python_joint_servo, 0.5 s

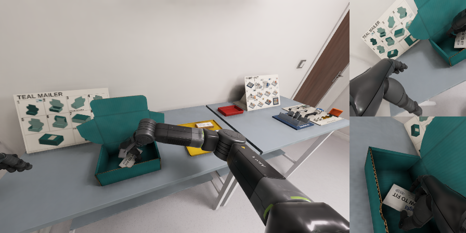R joints 78 22 -76 95 59 -65 28, 519 31 37, 0 0 -100, 72 70 0, 33, tips 15 14 111, 16 78 110, 7 45 63, -11 43 56, -22 42 51. L joints 56 60 -15 132 69 -111 47, 388 295 195, 0 0 -100, -100 0 0, 96, tips 15 12 123, 21 -106 124, 4 -106 125, -13 -107 122, -28 -104 102. Torso joints 256. Base. Head -20 29. Camera 115 -30 506, 79 -30 -54, -34 -94 3
right.servo_j([1.363, 0.384, -1.326, 1.655, 1.026, -1.143, 0.492])
right.gripper.move(0.033)
right.move_thumb(0.015, 0.014, 0.111)
right.move_index(0.016, 0.078, 0.110)
right.move_middle(0.007, 0.045, 0.063)
right.move_ring(-0.011, 0.043, 0.056)
right.move_little(-0.022, 0.042, 0.051)
left.servo_j([0.984, 1.048, -0.262, 2.312, 1.211, -1.931, 0.815])
left.gripper.move(0.096)
left.move_thumb(0.015, 0.012, 0.123)
left.move_index(0.021, -0.106, 0.124)
left.move_middle(0.004, -0.106, 0.125)
left.move_ring(-0.013, -0.107, 0.122)
left.move_little(-0.028, -0.104, 0.102)
torso.move(0.256)
base.move(0.000, 0.000, 0.000)
head.move(-0.348, 0.502)

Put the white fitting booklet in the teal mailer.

right.servo_j([1.305, 0.382, -1.349, 1.630, 0.972, -1.089, 0.484])
right.gripper.move(0.018)
right.move_thumb(0.016, 0.022, 0.110)
right.move_index(0.016, 0.071, 0.108)
right.move_little(-0.021, 0.042, 0.052)
left.servo_j([0.982, 1.049, -0.262, 2.310, 1.210, -1.929, 0.813])
